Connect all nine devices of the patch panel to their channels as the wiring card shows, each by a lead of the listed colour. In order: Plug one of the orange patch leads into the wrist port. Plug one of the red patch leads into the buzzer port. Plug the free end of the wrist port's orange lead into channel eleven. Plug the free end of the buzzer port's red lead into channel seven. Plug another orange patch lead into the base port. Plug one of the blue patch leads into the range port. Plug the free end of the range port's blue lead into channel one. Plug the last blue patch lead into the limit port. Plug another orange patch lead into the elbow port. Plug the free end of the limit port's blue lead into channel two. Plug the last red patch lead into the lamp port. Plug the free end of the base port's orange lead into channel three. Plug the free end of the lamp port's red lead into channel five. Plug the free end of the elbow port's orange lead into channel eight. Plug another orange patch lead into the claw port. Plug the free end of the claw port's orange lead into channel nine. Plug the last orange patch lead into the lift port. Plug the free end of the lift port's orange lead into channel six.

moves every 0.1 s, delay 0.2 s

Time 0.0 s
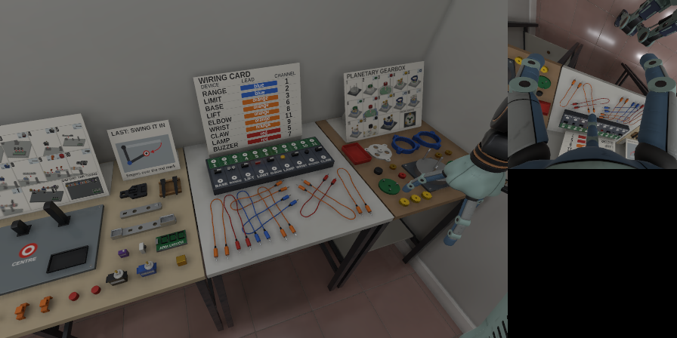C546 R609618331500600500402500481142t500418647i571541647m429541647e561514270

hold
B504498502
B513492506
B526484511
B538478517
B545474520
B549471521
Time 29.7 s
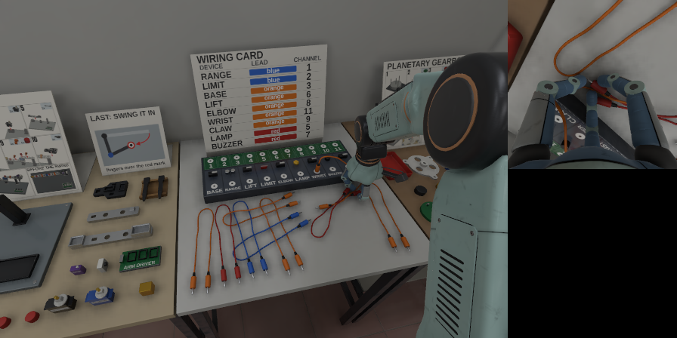C546 R581648369519598509412521457021t500481647i516508646m485508646e556531296

Rm496507503
hold
hold
R500502499i501504502
R499498499
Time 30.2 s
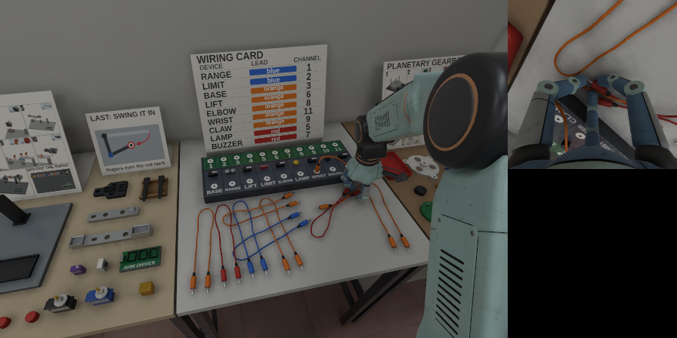C546 R581647369519598509412521457021t500481647i516509646m485509646e556531296

R498491499i502504502m496506502
R498483499i501501500
R494479497500500501500i500498499m501497499
R489482494499500502500m502495498
R485489492498500503500m503495498
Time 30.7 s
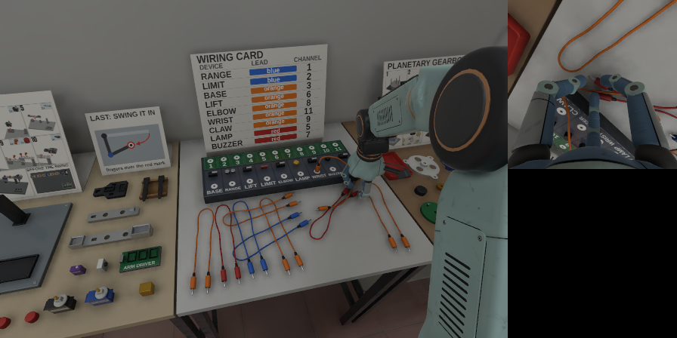C546 R580642369519598509412521457027t500481647i517512648m481515649e555529294

R482496491498500503500m502497499
R486498493499500503500
hold
R499500499
hold
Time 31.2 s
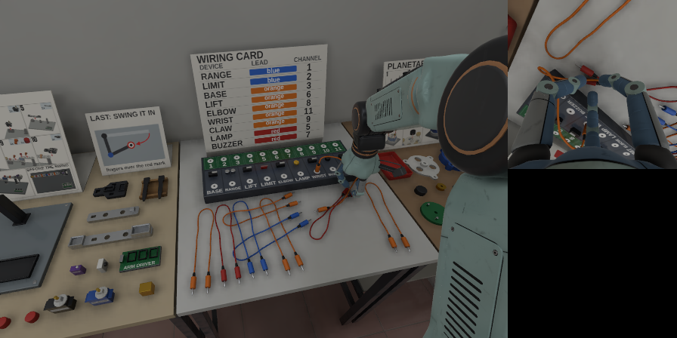C546 R573638365514599507411516456023t500481646i517510647m483510647e553526289

hold
hold
hold
hold
hold
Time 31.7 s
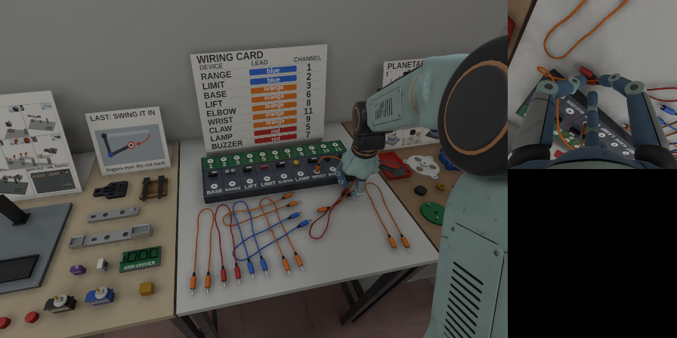C546 R573638365514599507411515456023t500481646i517510647m484510647e553526289

hold
hold
hold
hold
hold
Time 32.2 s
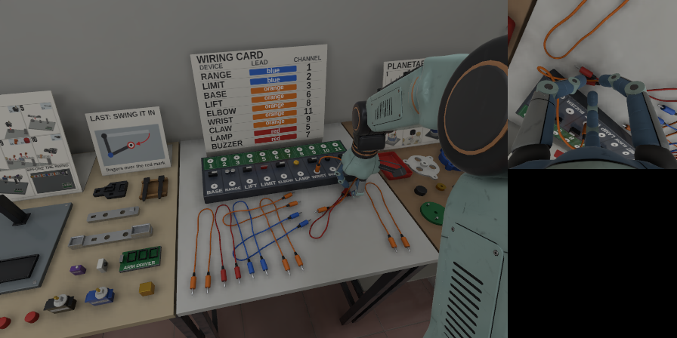C546 R573638365514599507411515456023t500481647i517510647m484510647e553526289

hold
hold
hold
R497502499499501493500
R494504498499503485500
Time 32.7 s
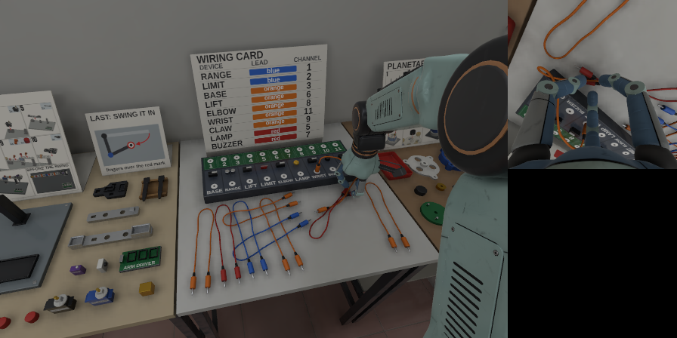C546 R573638365514599507411515456023t500481647i517510647m484510647e553526289

R490504497501503480500
R490504496504502477500
R490505496507501476500
R490505496510500476500
R490505496513497478500
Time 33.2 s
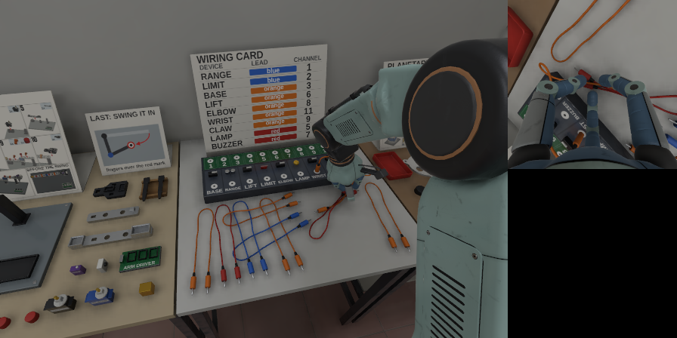C546 R569640363545589509419544461023t500481647i517510647m484510647e546527290

R490505496515495481500
R492504497515494486500
R494503498513494490500
R496502498508496494500
hold
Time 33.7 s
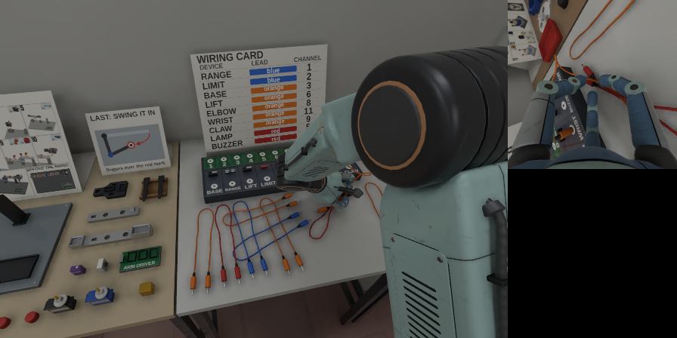C546 R565641361570564532443577471023t500481647i517510647m484510647e537530292

hold
hold
hold
R509502505500500499500
R517504511501501498500
R520505513501501497500
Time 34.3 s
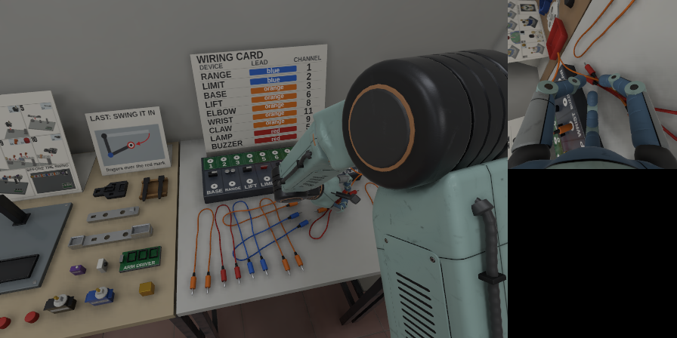C546 R565642362571560536447580473023t500481647i517510647m484510647e535531293

R518505511501501497500
R513507507
R507510504
R504510502
R503509501m497506502
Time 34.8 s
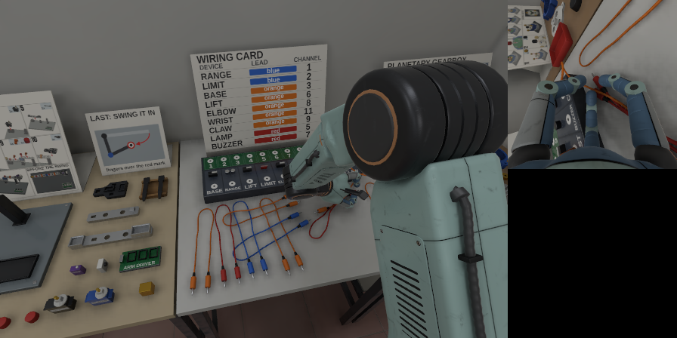C546 R574645367574556536449583475021t500481647i517510647m485505645e537535299

R502508500m495508504
Rm495514505
R501505500m495517506
R501505500m494519506
Ri499501500m493521507
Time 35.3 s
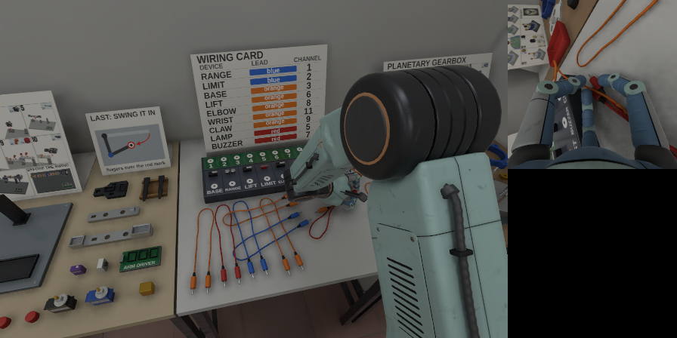C546 R574647367574556536449583476019t500481646i517509647m486498642e537537300

Rm493523507
Rm493525507
Rm493526507
Rm494528506
Rm499519502
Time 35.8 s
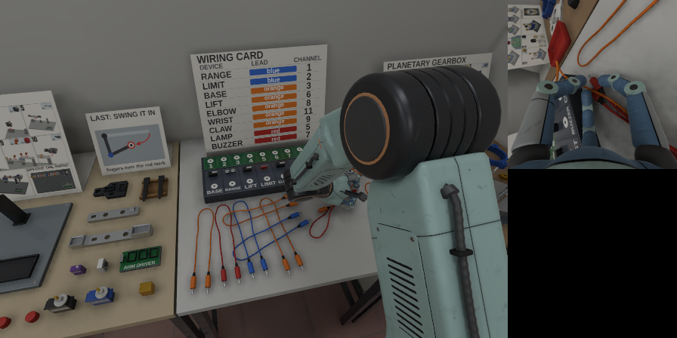C546 R574647368574556537449583476023t500481646i517508646m480506647e537537300

Ri499503500m500519502
Rm501519501
Rm502518501
R501503499i498503500m503518501
R501498499498500501500m504518501
R502493499497499503500m505517500
R505491500495498507500m506514499
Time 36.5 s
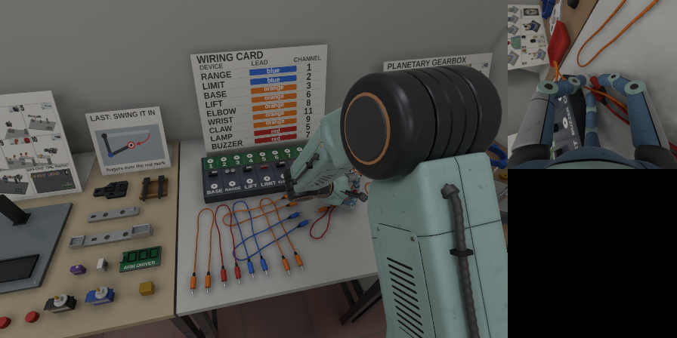C546 R574647368574556537449583476026t500481647i517509647m479510648e538536300

R508492502492498511500m506510499
R512493503490497516500i497499499m506506498
R514494504488496520500i499498499m504496499
R514495505488496521500i500498500m501489499
R513496507489496520500i501499500m499487499
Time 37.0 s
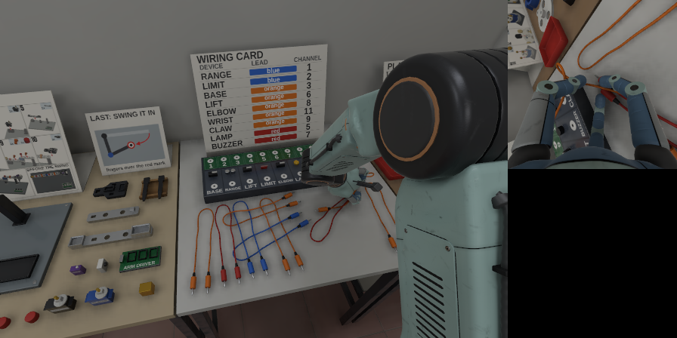C546 R578643368562572532437570466030t500481647i516512647m485527648e544529293

R511496506491496517500m499490499
R508497504493497513500m498492499
Rm498495500
hold
hold
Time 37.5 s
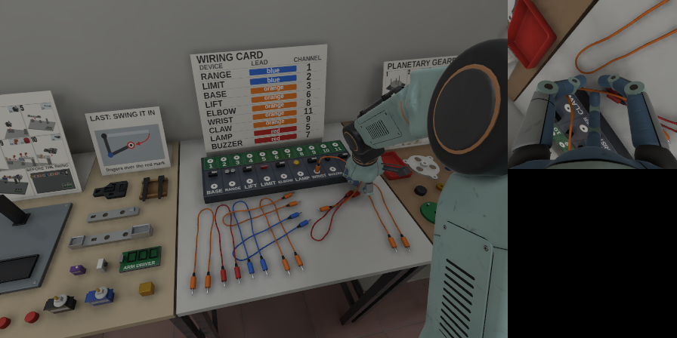C546 R584641371533592520422539452023t500481647i516510647m485513647e553527291

hold
R500500500
hold
hold
R497497503
R495493505
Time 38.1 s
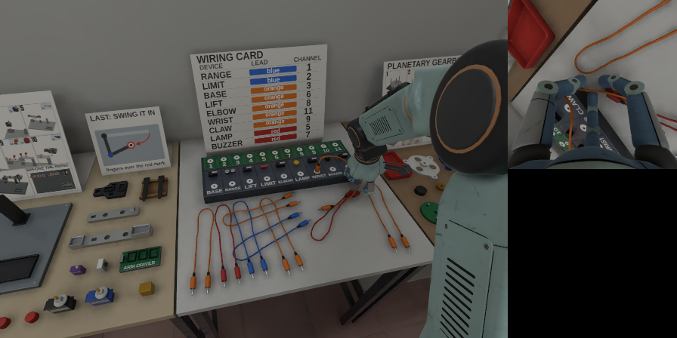C546 R584641371532593520421537451023t500481647i516510647m483510647e553527291

R493489505
R492487503
R491489499500500501500
R491492496499501502500
R490497492498502502500
